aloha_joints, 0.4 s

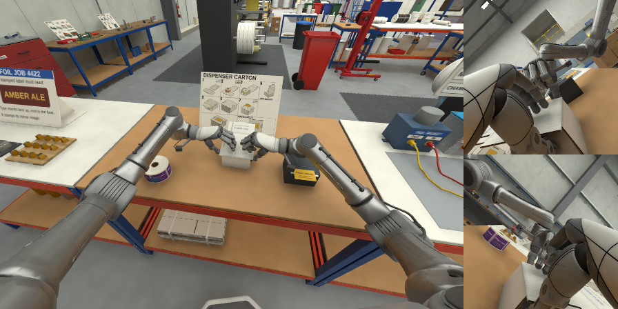R joints 27 39 -20 104 106 -45 -57, 643 -99 950, 29 67 -68, 15 67 73, 38, tips 9 -8 131, 23 45 69, 7 47 80, -11 43 71. L joints 55 19 -26 61 117 -78 -77, 675 -46 942, -13 -67 -73, 19 70 -69, 53, tips 11 -3 134, 25 -72 136, 7 -72 135, -15 -69 131. Torso joints 725. Base. Camera 138 -8 1428, 72 -7 -69, -9 -100 0
[0.954, 0.331, -0.458, 1.059, 2.037, -1.357, -1.337, 0.51, 0.011, -0.003, 0.134, 0.025, -0.072, 0.136, 0.007, -0.072, 0.135, -0.015, -0.069, 0.131, 0.476, 0.686, -0.353, 1.821, 1.845, -0.785, -0.988, 0.37, 0.009, -0.008, 0.131, 0.023, 0.045, 0.069, 0.007, 0.047, 0.080, -0.011, 0.043, 0.071, 0.725, 0.000, 0.000, 0.000]

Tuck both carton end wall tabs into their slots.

[0.971, 0.320, -0.467, 1.025, 2.036, -1.366, -1.312, 0.50, 0.010, -0.004, 0.133, 0.025, -0.072, 0.136, 0.007, -0.072, 0.135, -0.015, -0.067, 0.131, 0.475, 0.686, -0.348, 1.819, 1.850, -0.788, -0.992, 0.34, 0.010, -0.006, 0.132, 0.023, 0.045, 0.069, 0.007, 0.047, 0.081, -0.011, 0.043, 0.071, 0.725, 0.000, 0.000, 0.000]
